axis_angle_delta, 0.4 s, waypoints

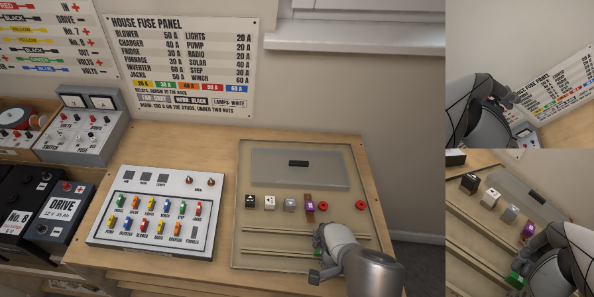R 490 -404 39, 0 0 -100, 100 -6 0, 28, tips 15 29 134, 25 72 136, 7 73 135, -11 44 71. L 688 69 619, 0 0 -100, -100 0 0, 104, tips 9 10 133, 25 -112 135, 7 -113 135, -11 -113 131. Base. Camera 257 -187 711, 65 4 -76, 2 -100 -3

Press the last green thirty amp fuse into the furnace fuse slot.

right position: 0.2 0.1 0.2; gripper: 1.3; thumb: 0.1 0.6 0.0; index: 0.0 -1.0 -0.1; middle: 0.0 -0.8 0.0; ring: -0.1 0.0 -0.1
left position: 0.0 0.0 0.0; rotation: -1.00 0.07 0.06 0.1
base: 0.0 0.0 0.0
